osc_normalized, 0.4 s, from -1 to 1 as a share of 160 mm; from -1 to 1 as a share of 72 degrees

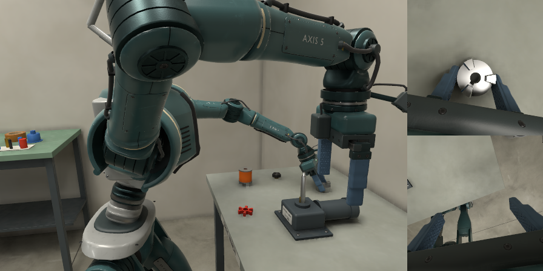R 409 -309 323, 0 0 -100, 0 -100 0, 110. L 645 340 20, 44 -24 -87, -48 -88 0, 55. Base. Camera 203 -765 523, -3 97 -25, 100 2 -3

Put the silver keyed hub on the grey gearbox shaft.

[0.000, 0.000, 0.000, 0.000, 0.000, 0.000, -1.00, 0.001, -0.018, 0.285, 0.001, 0.001, 0.017, 0.19, 0.000, 0.000, 0.000]
